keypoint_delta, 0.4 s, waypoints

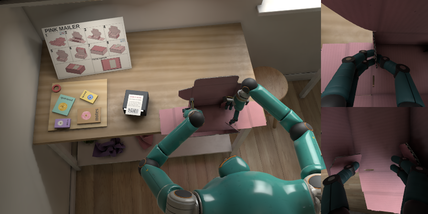R 317 1443 650, -22 96 -18, -1 18 98, 73, tips 0 -45 146, 12 46 147, -12 45 147. L 118 1433 667, -3 83 55, 100 0 5, 0, tips 0 9 144, 12 -6 146, -12 -3 146. Base. Camera 2286, -2 90 44, 100 3 0

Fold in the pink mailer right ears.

R510500507500498506505500473t500508500i500492500m500492500 L500509500499502497499501497t500472482i500522488m500526483 B500500500
